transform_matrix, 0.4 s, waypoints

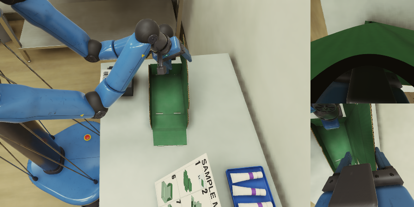R 627 33 1130, 52 17 -84, 85 -5 52, 70. L 602 172 913, 7 -2 -100, -6 -100 2, 15. Base. Camera 482 -560 1827, 5 51 -86, 100 -9 0
right matrix: -0.042 0.852 0.522 0.627 0.984 -0.054 0.168 0.033 0.172 0.521 -0.836 1.130; gripper: 0.070
left matrix: 0.996 -0.062 0.068 0.602 -0.060 -0.998 -0.020 0.172 0.069 0.016 -0.997 0.913; gripper: 0.015
base: 0.000 0.000 0.000

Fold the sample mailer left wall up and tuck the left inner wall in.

right matrix: -0.042 0.853 0.521 0.627 0.984 -0.054 0.168 0.033 0.171 0.520 -0.837 1.129
left matrix: 0.996 -0.062 0.068 0.603 -0.061 -0.998 -0.005 0.174 0.069 0.001 -0.998 0.911; gripper: 0.004
